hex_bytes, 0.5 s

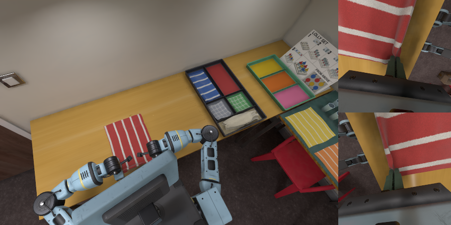R -42 1109 257, 0 100 0, -40 0 91, 2. L -245 1108 169, 1 100 0, 40 0 -91, 2. Base. Camera 1943, 4 89 46, 100 -4 0

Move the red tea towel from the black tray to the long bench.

8047BF7F8800800800D797FE8417FF800800800D76800800800
